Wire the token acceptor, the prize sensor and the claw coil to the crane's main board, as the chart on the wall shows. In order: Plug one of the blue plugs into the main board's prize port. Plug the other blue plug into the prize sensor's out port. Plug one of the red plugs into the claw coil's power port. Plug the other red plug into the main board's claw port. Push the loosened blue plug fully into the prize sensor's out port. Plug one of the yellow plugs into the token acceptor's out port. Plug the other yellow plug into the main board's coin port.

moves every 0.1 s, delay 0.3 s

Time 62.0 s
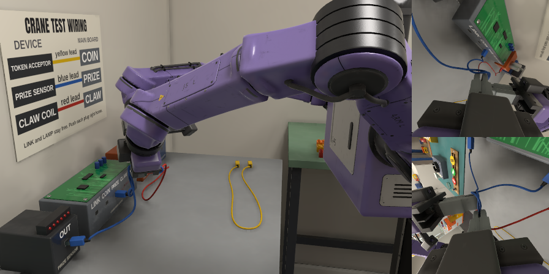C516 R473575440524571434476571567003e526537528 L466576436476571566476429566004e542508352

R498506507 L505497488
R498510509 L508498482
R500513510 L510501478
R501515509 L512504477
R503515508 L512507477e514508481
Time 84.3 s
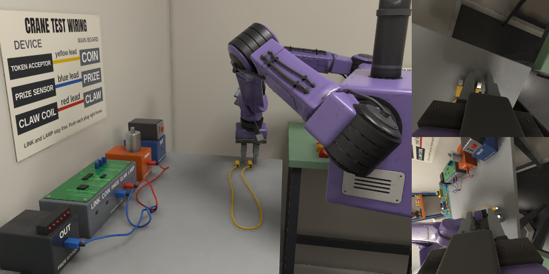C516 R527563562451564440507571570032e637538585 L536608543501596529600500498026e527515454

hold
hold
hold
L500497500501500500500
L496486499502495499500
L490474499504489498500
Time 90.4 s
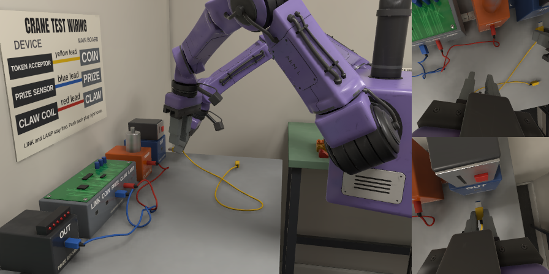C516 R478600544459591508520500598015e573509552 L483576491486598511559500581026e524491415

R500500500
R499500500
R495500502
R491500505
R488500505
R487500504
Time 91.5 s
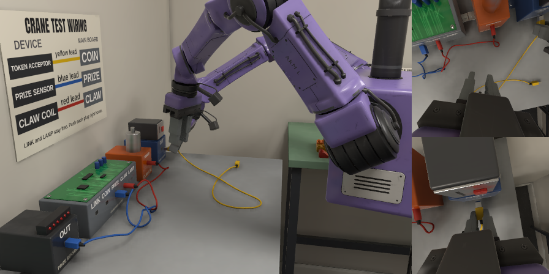C516 R474600546459591508519500598015e571512552 L483576491486598510559500581026e524491415

R491500502
hold
hold
hold
R494500502
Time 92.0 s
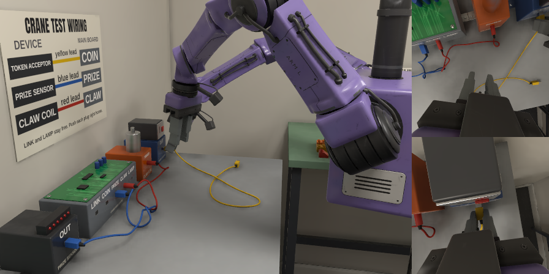C516 R471600546459591508519500598015e569514552 L483576491486598511559500581026e524491415

R492500502
R490500502
R490500502
hold
hold
R498500501 L499501500
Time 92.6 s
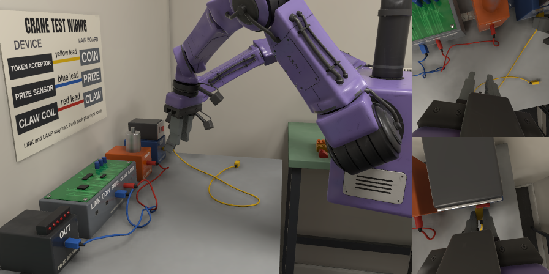C516 R470600546459591508519500598015e568515552 L484576491486598511559500581026e524491415

R502500500
hold
R502500500
hold
hold
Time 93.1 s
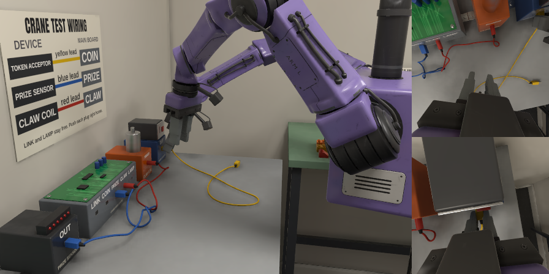C516 R469600546459591508519500598015e568515552 L483576491486598511559500581026e524491415

R502500499500500500511 L511501507511500495506
R502497499 L522501513522501489500
R506484499 L534501519534501483500e472520444
R511471497499503499500 L540499522541502479500e465533436
R527470496493515496500e521476503 L542498524544502477500e461548434
R542479495487528492500e524473502 L542495524544502477500e461561440
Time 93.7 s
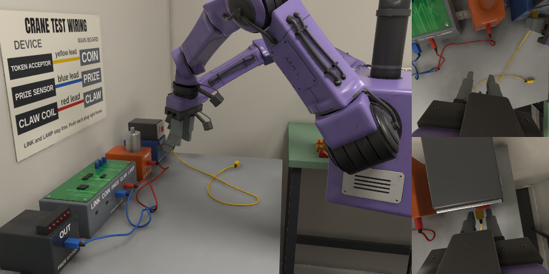C516 R470600547458590508519500598026e568514552 L486576493490597520558489580032e523491411

R554491496483538490500 L537494520539502480500
R557499496483542489500 L529494515532501484500
R558504496484544488500 L517496508521501490500
R558505496485545487500
R558505496487546486500e518480490
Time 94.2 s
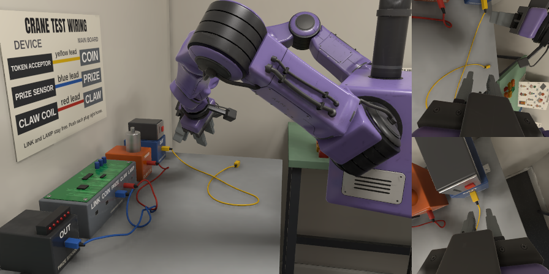C516 R482591545466594507544509589026e577505552 L503576503518568571548431554032e508510386

R559506496489546486500e518481488
R559509496492545486500e516482486 L501500501
R558513495494543487500e514483485
R548518496496532489500
R536522497498520493500
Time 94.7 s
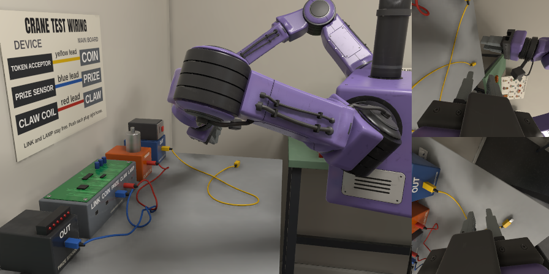C516 R506592544486599503590512541026e586495548 L507575505524552582542418540032e504522380

R521518499
hold
hold
hold
R503504500500511500500
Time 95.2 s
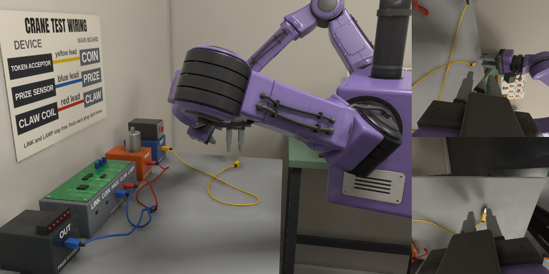C516 R525600542499600500600501499026e589490544 L507574505524552582541418540032e504522380

R506508501500522500500
R508514501500527499500
R508517500500525499500
R505519500500516500500
R503518500
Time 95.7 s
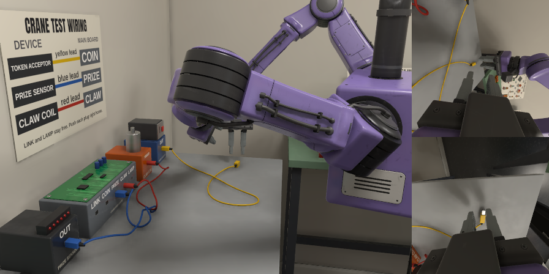C516 R526601542500600500599500489026e588490542 L507575505524552582542418540032e504522380

R501513500500503500500
Re497504504
hold
hold
hold
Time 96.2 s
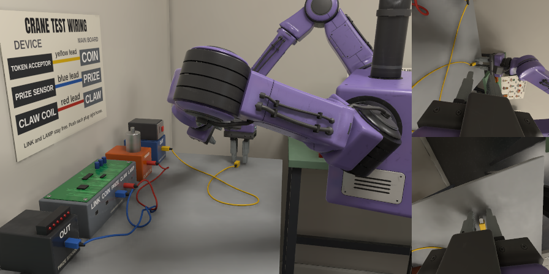C516 R528609543500600500594500466026e584491539 L507575505524552582541418540032e504522380

R500500500500500500474
hold
hold
hold
R500498500500499501500
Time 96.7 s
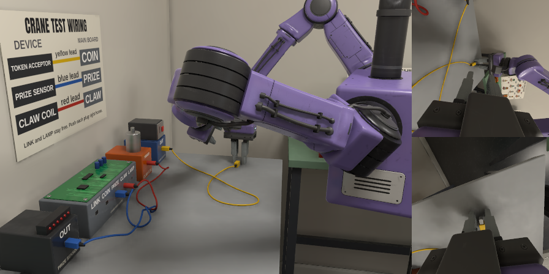C516 R528609542501600500594500466007e584491540 L507575505524552582542418540032e504522380

R498486500498496502500
R494474499497490504500
R487470496493480509500
R481475494491471513500 L501500501
R476482493490465518500 L502504506
R474486494491462520500 L504509514
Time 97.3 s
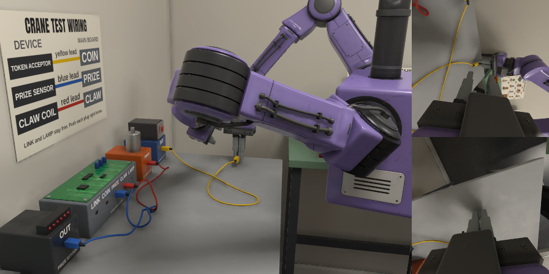C516 R528605542498600499595501470007e587490541 L507575505524552582541418540032e504522380

R473487494493462523500e523530551 L507514522
R474487494494463524500 L508517528
R475487493496465526500 L510519532
R476487494497467526500 L510521533
R478488494499472524500 L510521533
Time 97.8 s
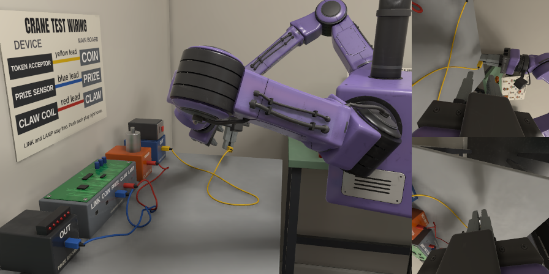C516 R518597539480596481596524517007e597496559 L508577508524552582541418540032e502522384

R482490496499478519500 L509521532
R489494497500486512500 L509519530
L508516526
R499499500500498502500 L507513521
L505509515
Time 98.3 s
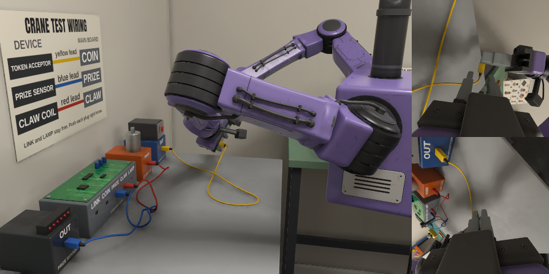C516 R508592537460583462563555555007e604510574 L512587524524552582541418540032e499524400

L503506509
hold
hold
hold
hold
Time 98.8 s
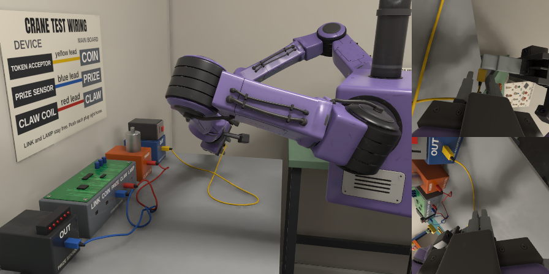C516 R507591537459582461559557557007e605513576 L515591531524552582541418540032e498527410

hold
R500500499
hold
R500500498
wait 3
L500499500500500499468
hold
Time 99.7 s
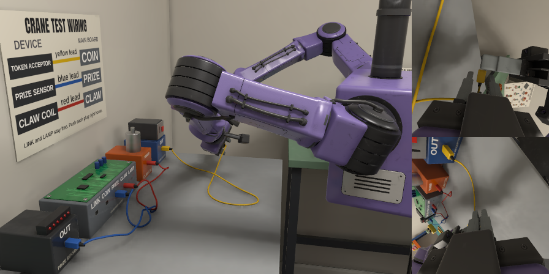C516 R507591536459582461559557557007e604513576 L515591531524552582541418540032e498527411

hold
hold
L500500500
hold
hold
R500500500500500501519
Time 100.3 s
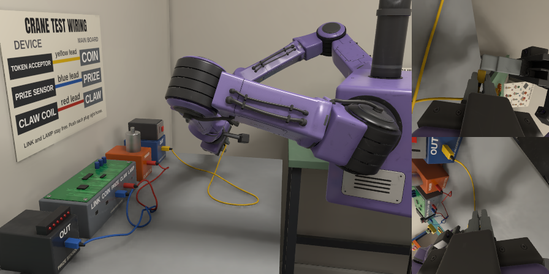C516 R507591536459582460559557557007e604513576 L515591531524552582541418540015e498527410

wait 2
R500499500500500500500
R504492503501499500500
R510479509503499499500
R511470512510494498500e515486494 L496497492497498502500
R507468511522486496500e499474482 L488493480492496504500
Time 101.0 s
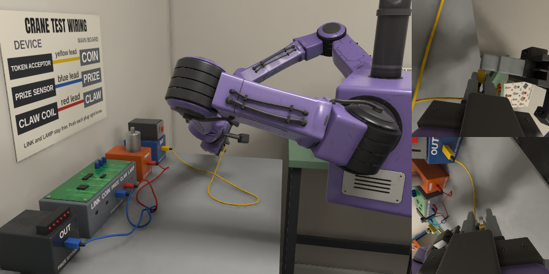C516 R507591536459582461559557557026e605513576 L515591532524552582541418540015e498528410

R500473506533478493500e479466469 L479487465486493507500
R493479502538473490500 L471483453482490508500
R490484498536473489500 L466481445480488510500
R491488498530477489500 L464480442479487510500
R494491499521484491500 L464482442478487511500
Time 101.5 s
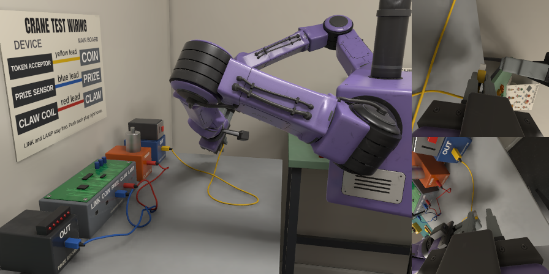C516 R510581540466590473552542575026e606506571 L512590526519558579542422547015e501519408

R497495501511491495500 L463485441479487511500
L463490440479487512500e548462496
L462494438480487511500e543470498
L463499438481487511500e538476503
L463504438482488510500e533482508
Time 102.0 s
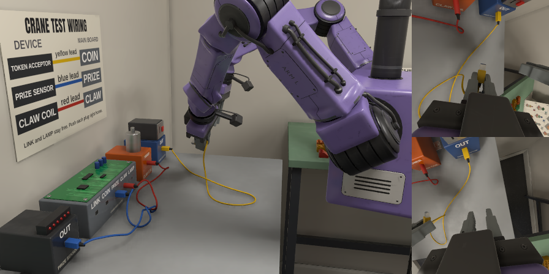C516 R506576540483598504528501596026e593496557 L497582503497580560541446574015e521492403

L464510438483489510500e526487512
L464516439484490509500
L465520440485490509500
L466522441485490508500
L466525444486491508500
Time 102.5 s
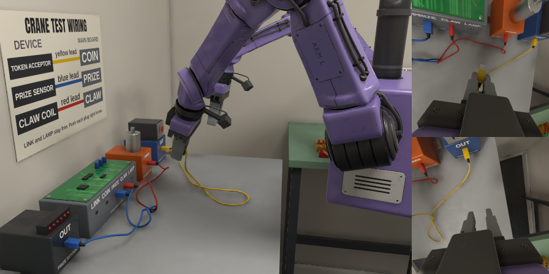C516 R506576540483598504527500596026e593496557 L482582477475590535532473591015e536483403

L465529450488493507500
L467532460492495506500
L472533473495497504500
R500500499 L480526484
L489515493
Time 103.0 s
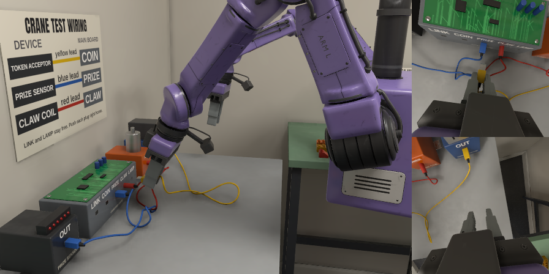C516 R506576540483598504527500596026e593496557 L467591452462592513521495598015e538482412

hold
hold
hold
hold
L499493499
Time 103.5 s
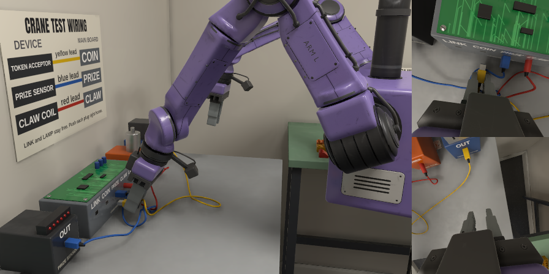C516 R506576540483598504527500596026e593496557 L459601445459591508519500598015e531487418

L496486498
L491485499
L486492499
L486504501
L488513501
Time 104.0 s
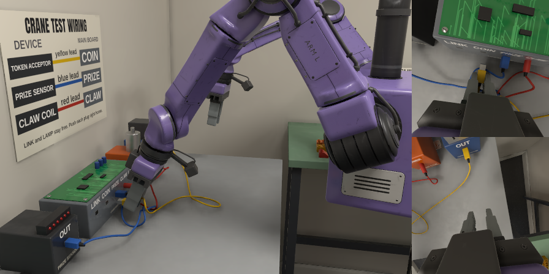C516 R506576540483598504527500596026e593496557 L459599445459591508519500598015e532486417

L493513501
L496509501
L498504500
L498502500
L496500501
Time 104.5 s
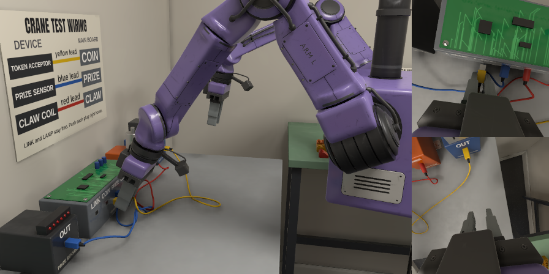C516 R506576540483598504527500596026e593496557 L454600445459591508519500598015e528488416

L494500501
L492500502
L492500501
L492501501
L494501501
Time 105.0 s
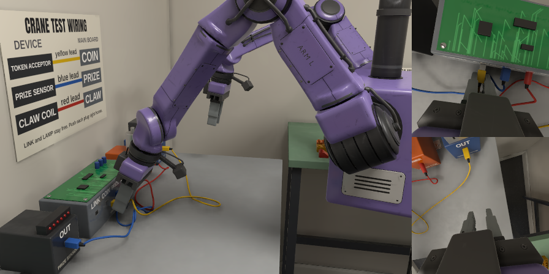C516 R506576540483598504527500596026e593496557 L452601445459591508519500598015e527489417

hold
hold
L494501501
L492501501
L490501501
L490501502
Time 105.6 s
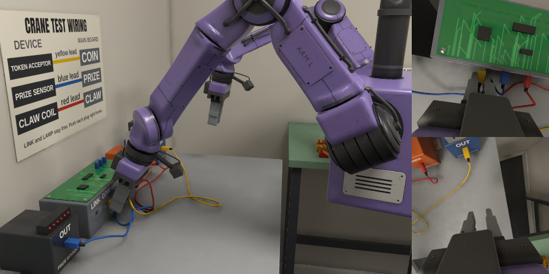C516 R507576540483598504527500596026e593496557 L451601445459591508519500598015e525490417

hold
L493501501
L498501500
L502501499
hold
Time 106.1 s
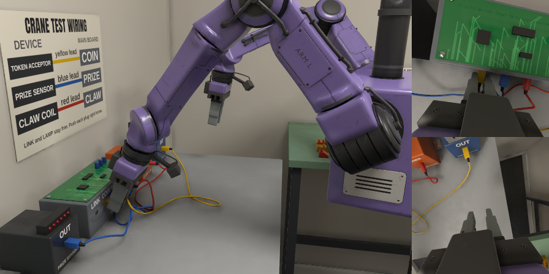C516 R507576540483598504527500596026e593496557 L450601446459591508519500598015e524491416

hold
L502500499
hold
hold
L502500499500500499517
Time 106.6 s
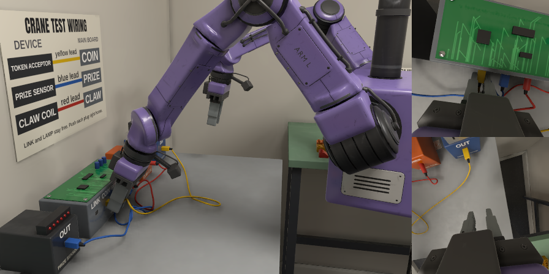C516 R506576540483598504527500596026e593496557 L450601446458590508519500598015e525490417

hold
hold
hold
L502491500
L507476499e514488485
L516460497e527480477
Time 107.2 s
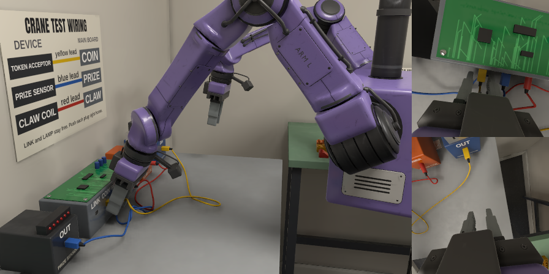C516 R506576540483598504527500596026e593496557 L450601445459591508519500598032e525490416

L528449495e539475472
L531453494
L526466495
L517480496
L512488497
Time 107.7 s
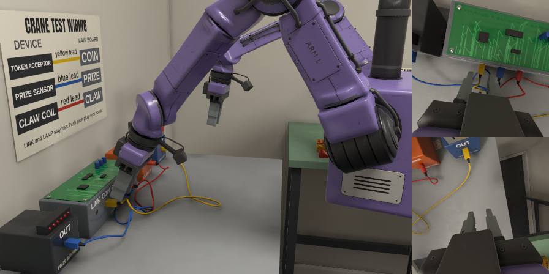C516 R506576540483598504527500596026e593496557 L455590445459591508519500598032e533485410

L516493499499501496500e503499475
R500500500 L519494499499501495500e482513437
L513489498500500499500e467530410
L506485496501499503500e467539413
L504481495e475540431
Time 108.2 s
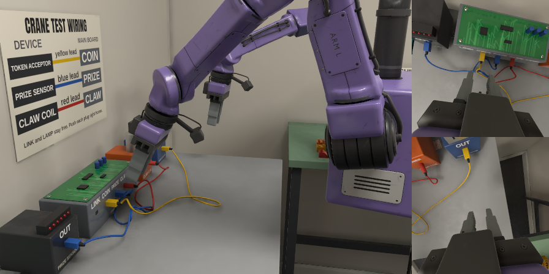C516 R506576540483598504527500596026e593496557 L463580443459591508519500598032e543480403

L513479497e481542443
L518477498e486540453
L515483498e491528470
Le496513487
L502499499499500500500
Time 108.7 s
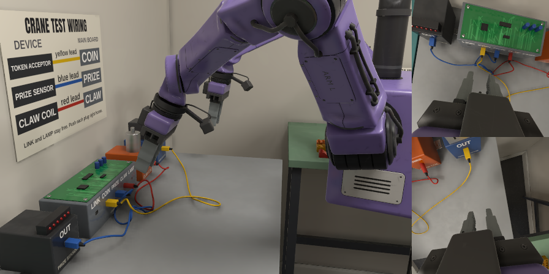C516 R506576540483598504527500596026e593496557 L469574442460591508519499598032e532494371

hold
hold
L501500500500500500500
hold
hold
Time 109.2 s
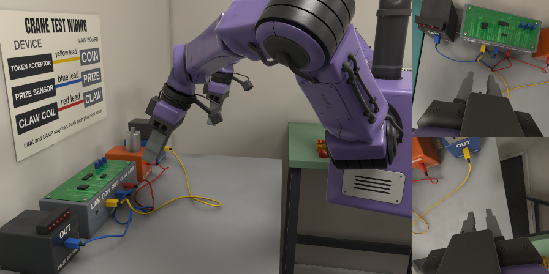C516 R506576540483598504527500596026e593496557 L472570441459591508519500598032e530501363

hold
hold
hold
hold
L500500500
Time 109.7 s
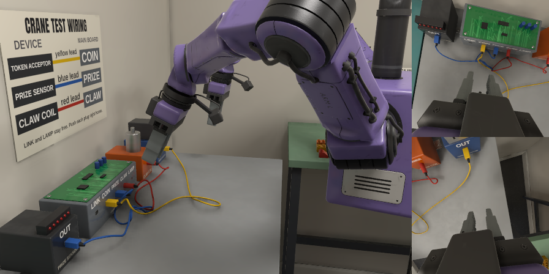C516 R506576540483598504527500596026e593496557 L472570441459591508519500598032e530501363

hold
hold
hold
hold
hold
